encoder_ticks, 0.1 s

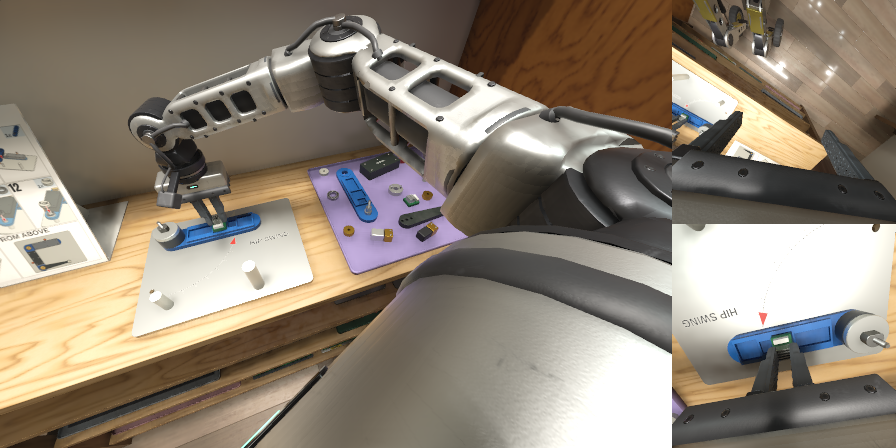R joints 95 17 -110 72 -80 74 -105, 525 -84 51, 0 0 -100, 39 92 0, 17. L joints 3 126 28 112 135 -99 34, 300 310 353, 0 0 -100, 0 100 0, 110. Torso joints 364. Base. Head -42 50. Camera 97 -52 432, 48 -43 -77, -67 -74 0
3125,2243,801,2863,1140,2895,855,17,2079,3483,2361,3323,3588,917,2439,110,364,0,0,2048,1569,2617

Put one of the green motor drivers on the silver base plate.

3124,2241,801,2861,1140,2894,866,0,2079,3483,2361,3323,3588,917,2439,110,364,0,0,2048,1570,2617
